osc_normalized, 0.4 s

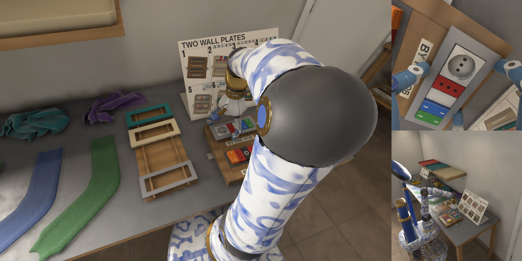R 390 -105 51, -1 0 -100, 100 3 -1, 103, tips 0 -51 147, 54 34 146, -54 34 146. Base. Head -16 50. Camera 14 130 535, 62 -18 -77, -28 -96 0

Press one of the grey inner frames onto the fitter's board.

[0.007, -0.004, -0.015, 0.000, 0.000, 0.000, -0.44, 0.000, -0.028, 0.002, 0.008, 0.012, -0.001, -0.004, 0.014, -0.001, 0.000, 0.000, 0.000, 0.000, 0.000]
